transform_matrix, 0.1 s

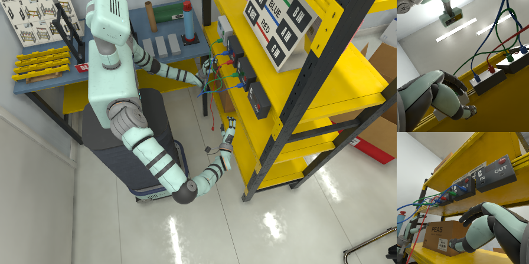R 454 -164 906, 8 96 -26, 64 15 76, 38, tips 12 14 104, 17 65 105, 3 64 105. L 510 177 949, 83 -33 46, 48 -2 -88, 34, tips 13 -16 104, 18 -62 105, 4 -62 105. Base. Camera 229 -717 1829, 8 50 -86, 97 -23 -5
right matrix: -0.765 0.639 0.083 0.454 0.226 0.145 0.963 -0.164 0.604 0.755 -0.256 0.906; gripper: 0.038; thumb: 0.012 0.014 0.104; index: 0.017 0.065 0.105; middle: 0.003 0.064 0.105
left matrix: -0.299 0.479 0.825 0.510 -0.944 -0.022 -0.330 0.177 -0.140 -0.878 0.459 0.949; gripper: 0.034; thumb: 0.013 -0.016 0.104; index: 0.018 -0.062 0.105; middle: 0.004 -0.062 0.105
base: 0.000 0.000 0.000

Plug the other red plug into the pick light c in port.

right matrix: -0.677 0.736 0.023 0.454 0.239 0.191 0.952 -0.162 0.696 0.650 -0.305 0.875
left matrix: -0.299 0.479 0.825 0.510 -0.944 -0.022 -0.330 0.177 -0.140 -0.878 0.458 0.948; thumb: 0.012 -0.016 0.104
